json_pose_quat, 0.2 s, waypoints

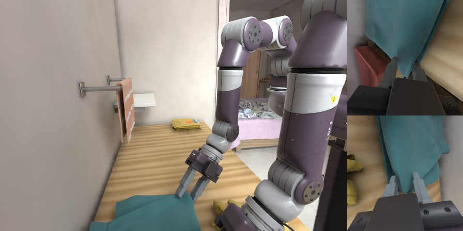R 502 29 853, 62 30 -73, 76 1 65, 35. L 504 239 853, 68 8 -72, -73 -1 -69, 35. Base. Camera 592 472 1212, -13 -96 -26, -99 14 -3
{"right": {"position": [0.502, 0.029, 0.853], "rotation": [0.141, 0.616, 0.696, 0.342], "gripper": 0.035}, "left": {"position": [0.504, 0.239, 0.853], "rotation": [0.285, -0.669, 0.644, -0.237], "gripper": 0.035}, "base": [0.000, 0.000, 0.000]}

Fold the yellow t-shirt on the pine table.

{"right": {"position": [0.493, 0.030, 0.861], "rotation": [0.138, 0.619, 0.696, 0.337]}, "left": {"position": [0.494, 0.239, 0.861], "rotation": [0.283, -0.671, 0.645, -0.232]}, "base": [0.000, 0.001, 0.000]}
